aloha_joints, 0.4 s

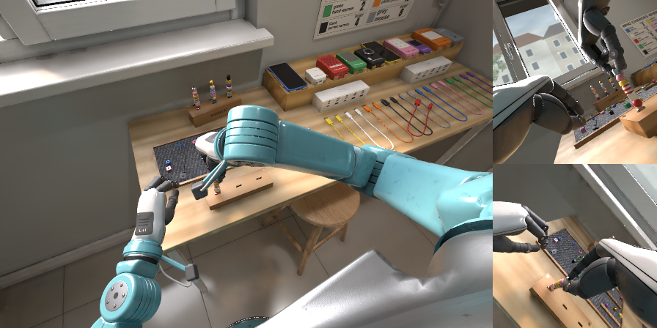R joints 46 30 -49 133 20 -105 56, 449 -119 104, 0 0 -100, 100 9 0, 0, tips 15 36 125, 16 58 126, 6 44 68. L joints 12 16 -46 109 -59 -21 80, 485 -26 59, 64 -49 -59, -60 15 -78, 2, tips 15 -38 124, 21 -55 125, 4 -56 125. Torso joints 228. Base. Camera 166 -36 523, 52 -29 -80, -49 -87 0
[0.208, 0.275, -0.801, 1.902, -1.024, -0.370, 1.402, 0.02, 0.015, -0.038, 0.124, 0.021, -0.055, 0.125, 0.004, -0.056, 0.125, 0.808, 0.528, -0.851, 2.328, 0.354, -1.830, 0.971, 0.00, 0.015, 0.036, 0.125, 0.016, 0.058, 0.126, 0.006, 0.044, 0.068, 0.228, 0.000, 0.000, 0.000]

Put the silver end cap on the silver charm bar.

[0.208, 0.275, -0.801, 1.902, -1.024, -0.370, 1.402, 0.02, 0.015, -0.038, 0.124, 0.021, -0.056, 0.125, 0.004, -0.056, 0.125, 0.807, 0.529, -0.850, 2.329, 0.353, -1.829, 0.971, 0.05, 0.015, 0.033, 0.125, 0.016, 0.060, 0.126, 0.006, 0.043, 0.068, 0.228, 0.000, 0.000, 0.000]
